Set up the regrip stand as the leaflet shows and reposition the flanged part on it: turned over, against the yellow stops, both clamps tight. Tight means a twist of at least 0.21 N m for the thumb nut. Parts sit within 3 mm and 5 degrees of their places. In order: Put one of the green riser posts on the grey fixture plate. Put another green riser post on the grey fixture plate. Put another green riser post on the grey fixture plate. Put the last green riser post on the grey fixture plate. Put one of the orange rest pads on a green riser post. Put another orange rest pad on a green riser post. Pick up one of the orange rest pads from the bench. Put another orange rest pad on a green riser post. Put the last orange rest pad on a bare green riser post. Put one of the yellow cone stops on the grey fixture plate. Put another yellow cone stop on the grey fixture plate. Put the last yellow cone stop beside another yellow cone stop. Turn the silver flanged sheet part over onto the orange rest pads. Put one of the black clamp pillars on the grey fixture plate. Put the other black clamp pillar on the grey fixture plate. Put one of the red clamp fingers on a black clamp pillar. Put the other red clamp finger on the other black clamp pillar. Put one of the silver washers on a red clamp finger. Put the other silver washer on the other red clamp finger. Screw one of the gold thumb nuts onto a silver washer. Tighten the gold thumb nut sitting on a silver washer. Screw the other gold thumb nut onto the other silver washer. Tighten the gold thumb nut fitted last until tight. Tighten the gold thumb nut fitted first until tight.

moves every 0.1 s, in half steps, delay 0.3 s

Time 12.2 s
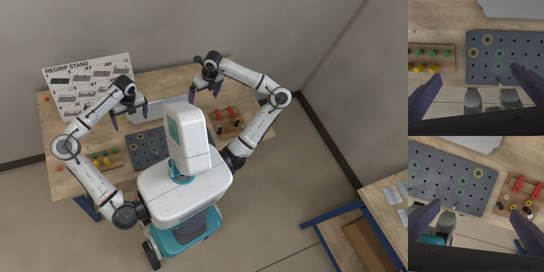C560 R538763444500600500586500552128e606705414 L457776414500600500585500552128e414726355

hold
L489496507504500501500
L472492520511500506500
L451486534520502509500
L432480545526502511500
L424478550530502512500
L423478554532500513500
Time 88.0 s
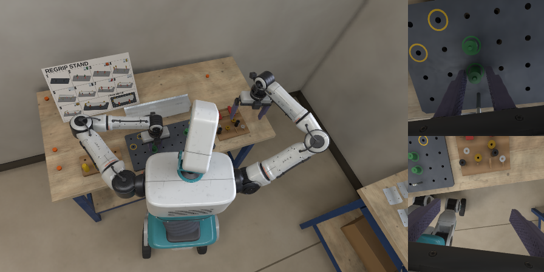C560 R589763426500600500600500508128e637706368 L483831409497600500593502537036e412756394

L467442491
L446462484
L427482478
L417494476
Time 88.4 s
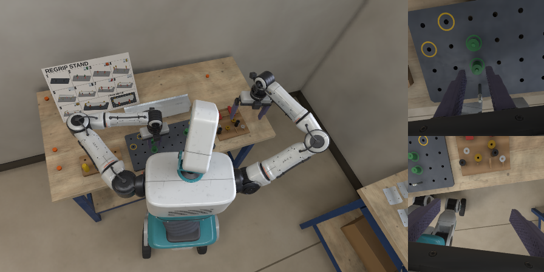C560 R589764426500600500600500508128e637706368 L482819409497600500593502537036e411750392

L415498478498500499500
L413500477
L413502475500500500500
L414502473
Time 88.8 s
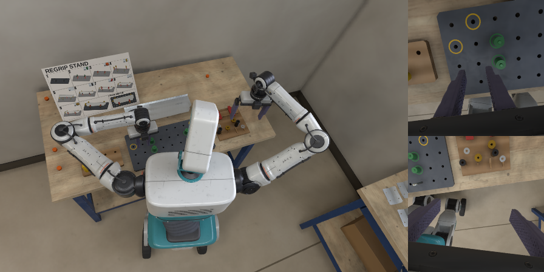C560 R589764426500600500600500508128e637706368 L467814405498600500593502537036e399750378

L416502474
L417502476
L415502478
L415502478500500500500
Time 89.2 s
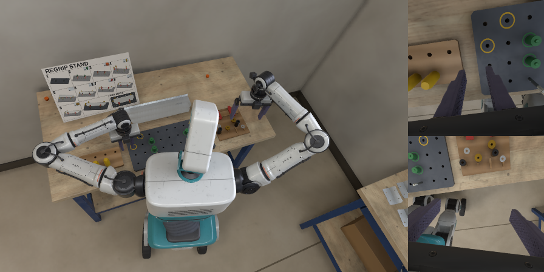C560 R589764426499600500600501508128e637706368 L448814400499600500593501537036e388753356

L415500478
L413500475
L413502475e508512433
L415502478498500499500
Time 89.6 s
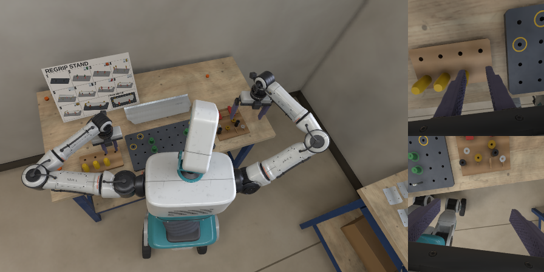C560 R589764426499600500600501508128e637706368 L432814395499600500593501537036e385756335

L413502477
Re502498501 L413502475e512510453
L415502471
L415502471
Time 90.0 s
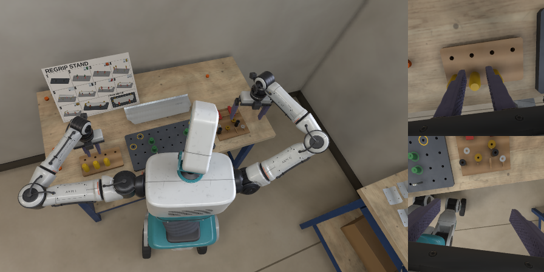C560 R589764426500600500600500508128e636706368 L411814390500600500593500537036e387758320

L414502473
L413500477500500500500e508506484
L417504478
L425514479
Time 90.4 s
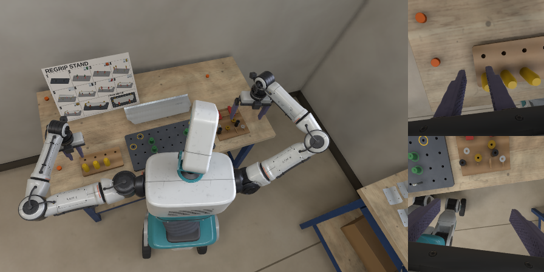C560 R589764426500600500600500508128e637706368 L392815384501600500593499537036e389760310

L444536483
L465554492
L484566497
L496566501e501506498
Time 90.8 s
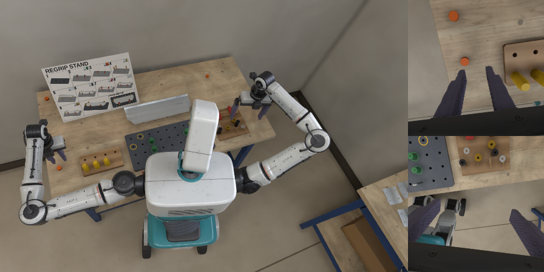C560 R589764426500600500600500508128e637705368 L374816379502600500593498537036e391760307

L502552501
L502536501
L499526502
L499524502
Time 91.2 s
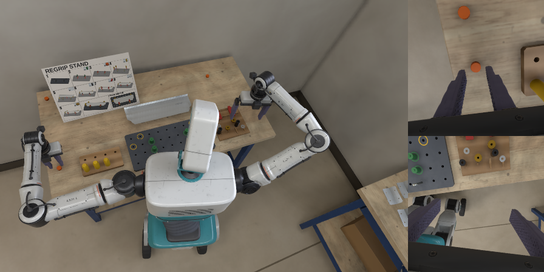C560 R589764426500600500600500508128e637706368 L369829378501600499593499537036e391760307

L500522500
L500520500
L499514502
L500508500
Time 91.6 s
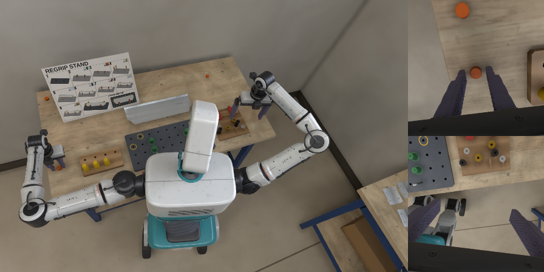C560 R589763426500600500600500508128e637706368 L369836378501600500593499537036e391760307

hold
hold
L500504500
L501502498
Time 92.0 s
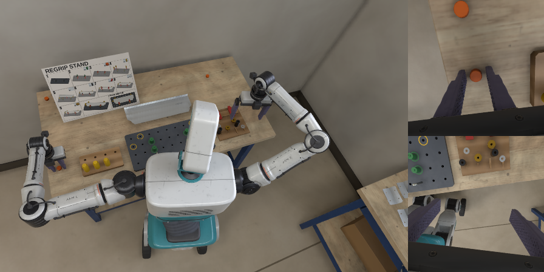C560 R590764426500600500600500508128e637706368 L369839378500600500593500537036e390760307

hold
hold
L500502500501500498464
hold
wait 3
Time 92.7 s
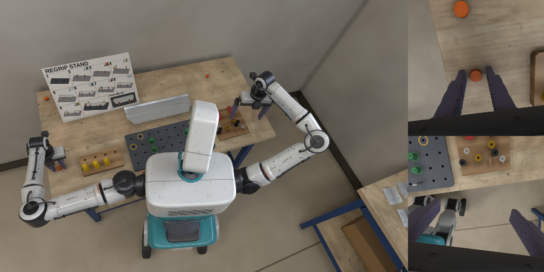C560 R589764426500600500600500508128e637706368 L369839378501600500593499537036e390760307

hold
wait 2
L504494499
L504484499
L501468498
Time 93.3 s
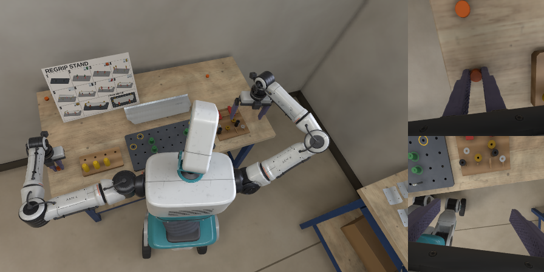C560 R589764426500600500600500508128e637706368 L369839378501600500593499537020e390760307

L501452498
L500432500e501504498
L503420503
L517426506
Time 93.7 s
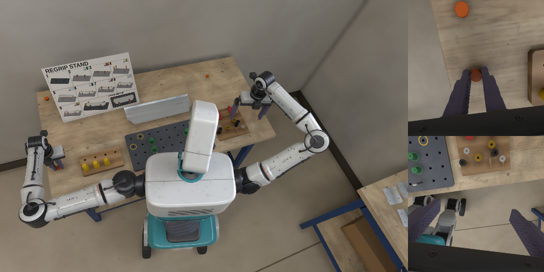C560 R589764426500600500600500508128e637706368 L369836378501600500593499537020e391760306

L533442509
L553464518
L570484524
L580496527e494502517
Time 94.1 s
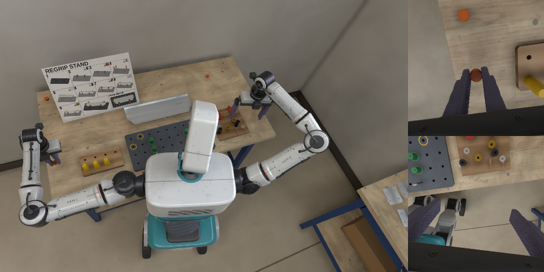C560 R589763426500600500600500508128e636706368 L371819378501600500593499537020e391760306

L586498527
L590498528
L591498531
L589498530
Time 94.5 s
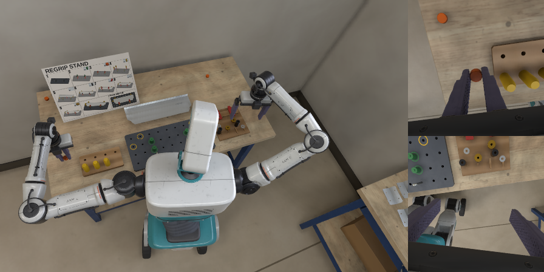C560 R589763426500600500600500508128e636706368 L385814383500600500593500537021e390760309

L587496529
L587496529
L588498528
L586500527
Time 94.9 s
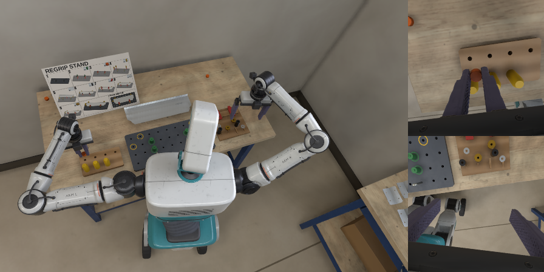C560 R589764426500600500600500508128e636706368 L405814389501600500593500537020e387759317

L586500527
L586500527e502486583
L588498528
Re500498500 L588498528e513480593
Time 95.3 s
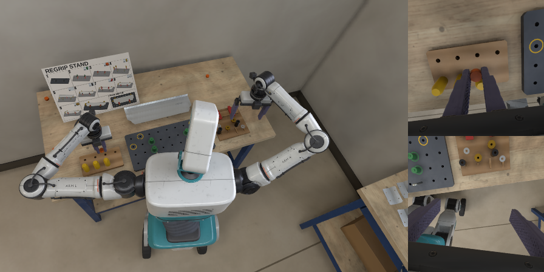C560 R589764426500600500600500508128e636706368 L424813395501600500593500537020e385757331

L586500527
L585498529
L588500528
L588500528
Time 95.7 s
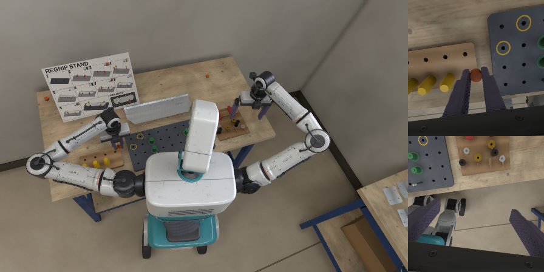C560 R589764426500600500600500508128e637705368 L443813401501600500593500537020e387754351

L586500527e551482587
L587498529
L587494531
L587494529
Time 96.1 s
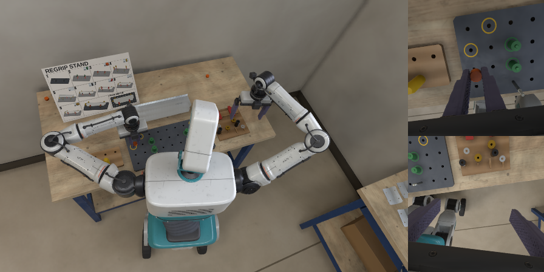C560 R589764426500600500600500508128e637705368 L462813406501600500593500537020e395751372

L586498527
L585498529
L587496531
L587498529
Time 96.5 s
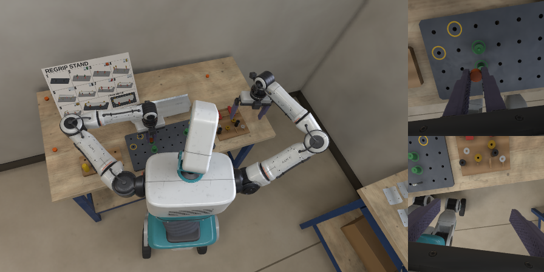C560 R589763426500600500600500508128e636706368 L481812413501600500593500537020e409748390

L585500529e581490542
L586500527
L588500528
L590500528
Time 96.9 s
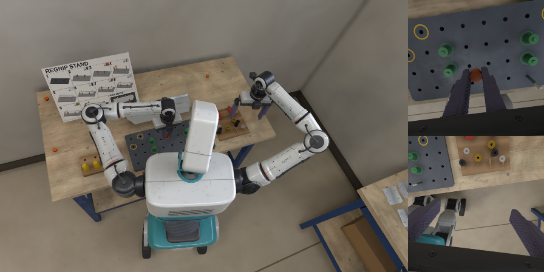C560 R589764426500600500600500508128e636706368 L500812419501600499593500537020e427747403

L586500527
L565512520
L541526516
L518532510
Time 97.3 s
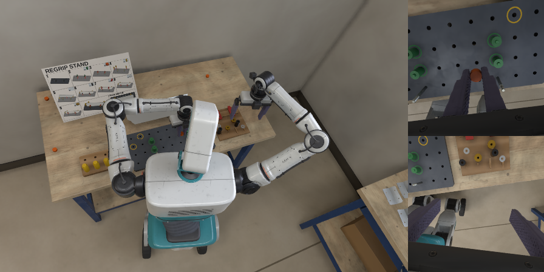C560 R589764426500600500600500508128e636706368 L519812425501600499593500537020e446746410

L505532504
L500524500
L501516498
L500510500
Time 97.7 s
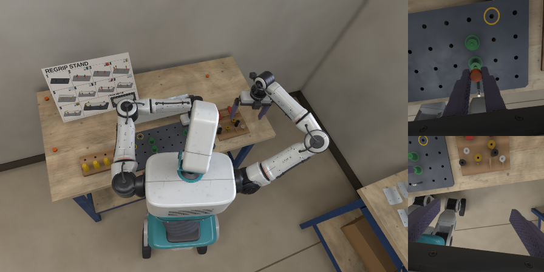C560 R589764426500600500600500508128e636706368 L530816428501600500593499537020e456749412

L500506500
hold
hold
hold
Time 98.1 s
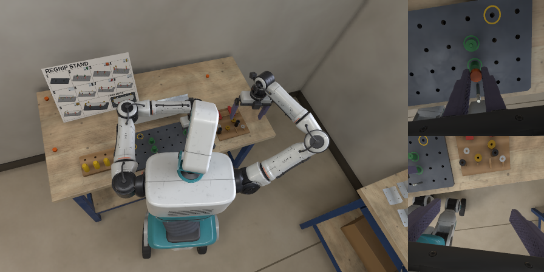C560 R589764426500600500600500508128e636706368 L530820428501600500593499537020e456751412

L497502501
L497508501499502502500
L498512499
L499512497499500502500e502498501
L499512497
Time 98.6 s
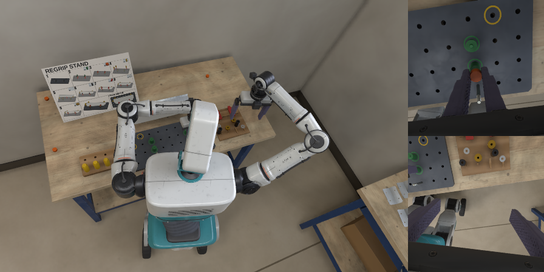C560 R589764426500600500600500508128e636706368 L529821428501600500593499537020e456751412

L501512498
L501510498
L500506500
L500506500
